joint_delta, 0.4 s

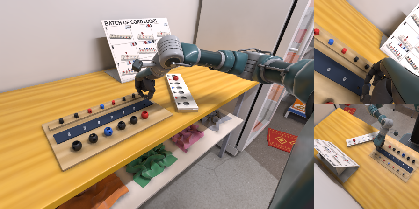R joints 71 48 -69 115 -134 87 -112, 556 -128 40, 0 0 -100, 99 -11 0, 0, tips 18 35 107, 20 52 108, 6 43 70, -10 41 62, -21 40 56. Torso joints 530. Base. Camera 138 249 367, 57 -62 -53, -71 -70 4

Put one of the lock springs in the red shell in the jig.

R530515521478512584573500t500502499i500498499m500500500r500500500l500500500 B500500500
